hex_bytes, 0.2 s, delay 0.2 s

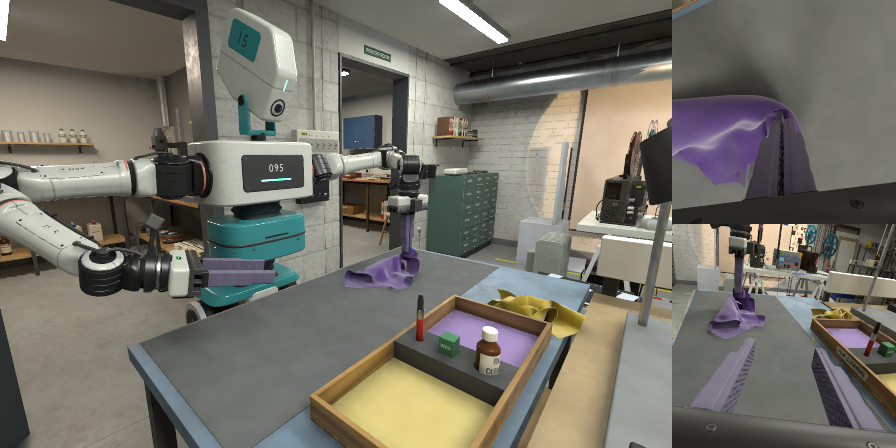R -147 219 607, 87 17 46, 47 -1 -88, 64. L 222 284 993, 0 100 0, 84 0 54, 2. Base. Camera 364, 0 20 98, 100 1 0

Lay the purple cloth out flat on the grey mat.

8008008008008008007FE82480B80380B8079BCFFF800800800
